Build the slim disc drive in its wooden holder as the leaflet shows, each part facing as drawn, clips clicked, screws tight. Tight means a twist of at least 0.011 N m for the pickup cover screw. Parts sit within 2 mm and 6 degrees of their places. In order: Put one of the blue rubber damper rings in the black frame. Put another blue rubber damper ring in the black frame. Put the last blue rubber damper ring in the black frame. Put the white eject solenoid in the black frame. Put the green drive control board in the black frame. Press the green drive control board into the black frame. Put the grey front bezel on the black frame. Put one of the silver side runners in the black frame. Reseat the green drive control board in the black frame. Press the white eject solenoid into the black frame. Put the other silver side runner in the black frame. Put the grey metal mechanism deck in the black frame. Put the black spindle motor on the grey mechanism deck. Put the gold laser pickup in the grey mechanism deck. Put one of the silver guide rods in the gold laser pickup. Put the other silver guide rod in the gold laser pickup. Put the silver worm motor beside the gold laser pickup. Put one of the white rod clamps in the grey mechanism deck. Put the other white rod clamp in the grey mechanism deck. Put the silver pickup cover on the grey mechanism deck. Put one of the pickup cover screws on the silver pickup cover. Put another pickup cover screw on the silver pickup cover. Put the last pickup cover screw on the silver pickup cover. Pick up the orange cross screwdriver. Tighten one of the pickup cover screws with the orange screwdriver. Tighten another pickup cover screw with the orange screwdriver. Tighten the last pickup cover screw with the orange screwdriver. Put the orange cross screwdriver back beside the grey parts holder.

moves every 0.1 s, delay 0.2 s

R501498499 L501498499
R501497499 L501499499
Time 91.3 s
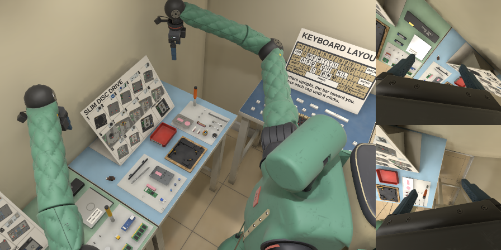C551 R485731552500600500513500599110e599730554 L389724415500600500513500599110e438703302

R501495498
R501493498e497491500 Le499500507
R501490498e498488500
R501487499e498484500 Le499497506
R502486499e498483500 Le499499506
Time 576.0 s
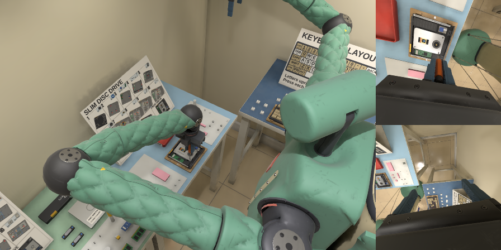C551 R551691577500600500543500590110e659691543 L502771439500600500589500455015e427667350

L501499499500449500500e500503504
L501499499500448500500e500504503
L500500498500449500500e500505502
L500498498500449500500e500504502
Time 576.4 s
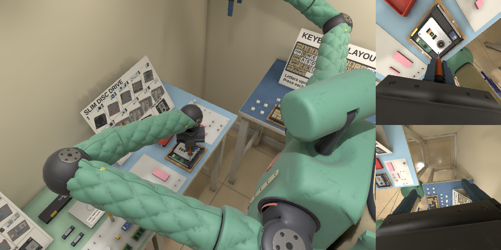C551 R551691577500600500543500590110e660691543 L502771439500600500598500521015e427668350

L500498499500448500500e500504502
L501499499500448500500
L501499499501449500500
L500498499501448500500
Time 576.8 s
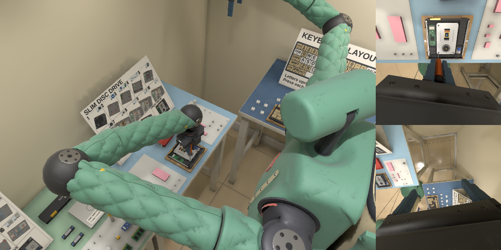C551 R551691577500600500543500590110e659691543 L502771439500600500558500582015e427668349

L500498498500448500500e500503503
L500499498500448500500e501502505
L501499499500448500500e501503505
L501500499500448500500
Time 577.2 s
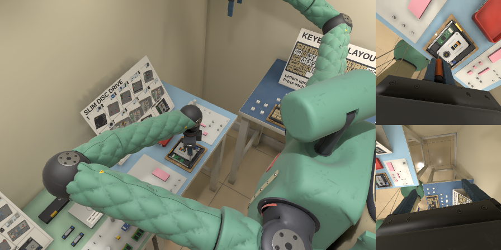C551 R551691577500600500543500590110e660691543 L502771439500600500487500599015e427668349

L500498499500447500500
L500498499500448500500
L500499499500447500500e501504504
L501499499500448501500e501502505
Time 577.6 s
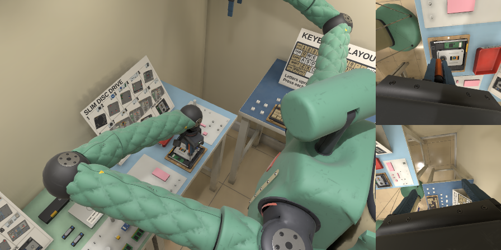C551 R551691577500600500543500590110e660691543 L502771439500600500422500563015e426671348

L501498499500448501500e501503504
L501498499500448500500e500505503
L500499499500447500500e500505502
L500499498500447500500e500505502
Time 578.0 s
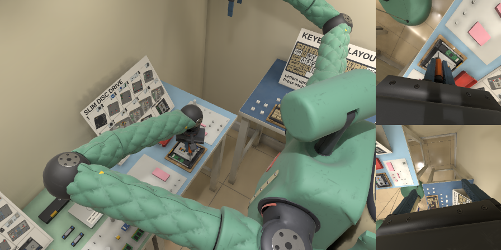C551 R551691577500600500543500590110e660691543 L502771439500600500400500493015e426671349

L501500498500448500500e500507502
L501497499500451500500e500505503
L501499498500462500500
L500500498500478501500
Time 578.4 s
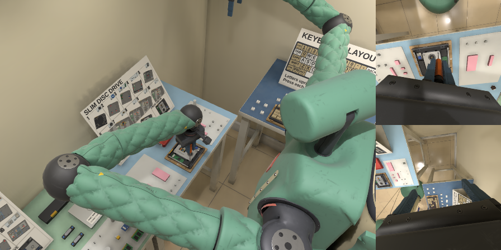C551 R551691577500600500543500590110e660691543 L502771439500600500432500427015e426672348

L500502498500490501500
L500501499
L500502499
L501502499
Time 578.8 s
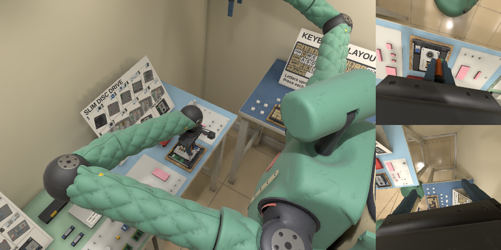C551 R551691577500600500543500590110e660691543 L502772439500600500448500414015e426673349

hold
hold
hold
L501499499
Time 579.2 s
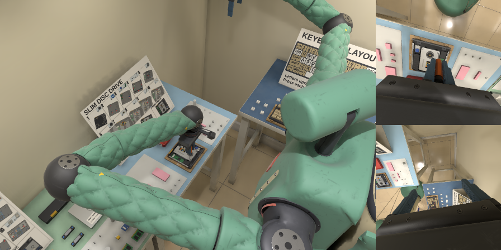C551 R551691577500600500543500590110e660691543 L502772439499600500448499414015e426673349

L501497499
hold
L501497499
L501499499
L501500499
L500502498
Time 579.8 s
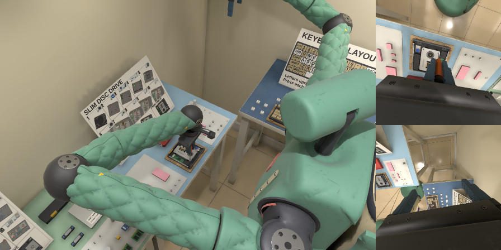C551 R551691577500600500543500590110e660691543 L502772439500600500448500415015e426673349

L500502498
hold
L500501499500500500500
hold
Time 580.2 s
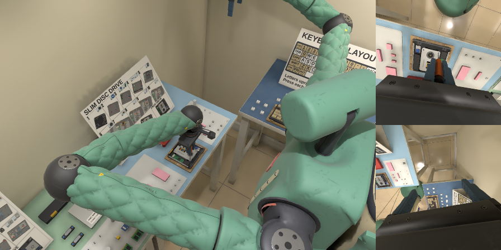C551 R551691577500600500543500590110e660691543 L502772439500600500448500415015e426673349

hold
L501500499
L501498499
L501498498
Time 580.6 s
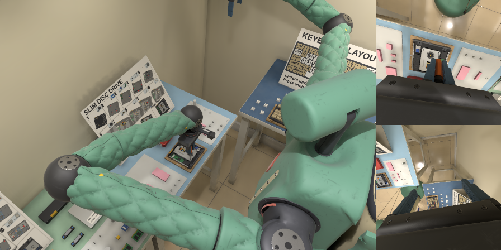C551 R551691577500600500543500590110e660691543 L502772439500600500448500415015e426673349

hold
L501500498
L500501498500501500500
L500502498500506500500
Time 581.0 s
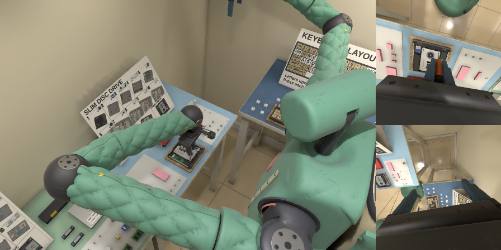C551 R551691577500600500543500590110e660691543 L502772439500600500448500415015e426673349

L500502498500512500500
L500502498500521500500e501501504
L500502498500528500500e502500505
L500502499500532500500e502501505
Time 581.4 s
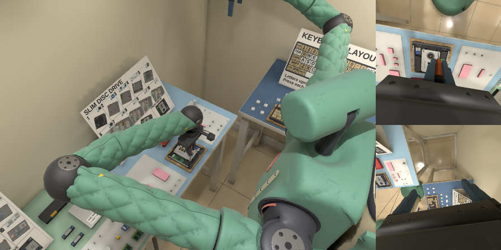C551 R551691577500600500543500590110e660691543 L502772439500600500434500425015e426673348

L500502499500533500500e501502505
L500502499500533500500
L500502498500533501500
L500502498500533501500
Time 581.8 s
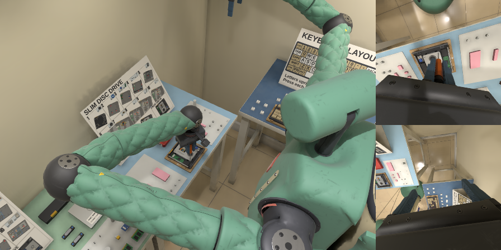C551 R551691577500600500543500590110e660690543 L502772439501600500408501462015e426672349

L501502499500530500500
L501502499500520500500
hold
hold
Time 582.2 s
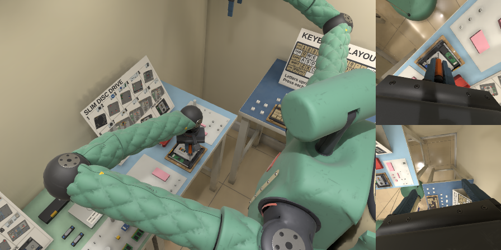C551 R551691577500600500543500590110e660691543 L502772439500600500400500501015e426671349

hold
L501500499
L501498499500499500500
L501497499500492500500e501500503
L501497499500485500500e501500503
L501498499500483500500e501502504
